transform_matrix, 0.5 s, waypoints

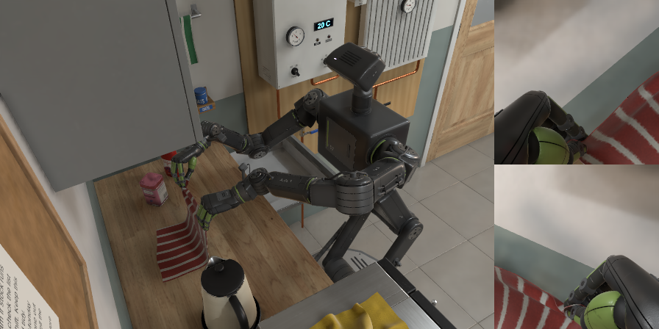R 639 -153 1139, 39 48 -78, 84 16 52, 0, tips 13 45 124, 21 50 126, 2 49 127, -12 47 122, -28 49 109. L 639 43 1133, 50 -9 -86, -85 15 -51, 0, tips 14 -44 124, 22 -50 126, 3 -46 124, -13 -47 122, -28 -49 110. Base. Camera 802 875 2002, -29 -73 -62, -90 43 -9
right matrix: -0.373 0.840 0.395 0.639 0.864 0.158 0.479 -0.153 0.340 0.519 -0.784 1.139; gripper: 0.000; thumb: 0.013 0.045 0.124; index: 0.021 0.050 0.126; middle: 0.002 0.049 0.127; ring: -0.012 0.047 0.122; little: -0.028 0.049 0.109
left matrix: -0.176 -0.846 0.504 0.639 -0.984 0.153 -0.088 0.043 -0.003 -0.511 -0.859 1.133; gripper: 0.000; thumb: 0.014 -0.044 0.124; index: 0.022 -0.050 0.126; middle: 0.003 -0.046 0.124; ring: -0.013 -0.047 0.122; little: -0.028 -0.049 0.110
base: 0.000 0.000 0.000

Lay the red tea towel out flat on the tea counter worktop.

right matrix: -0.333 0.937 0.107 0.487 0.888 0.273 0.370 -0.154 0.318 0.218 -0.923 1.017; thumb: 0.020 0.083 0.101; index: 0.018 0.026 0.113; middle: 0.006 0.036 0.119; little: -0.028 0.050 0.109
left matrix: -0.271 -0.940 0.208 0.486 -0.962 0.267 -0.046 0.042 -0.012 -0.213 -0.977 1.012; thumb: 0.020 -0.076 0.105; index: 0.018 -0.029 0.115; middle: 0.005 -0.037 0.119
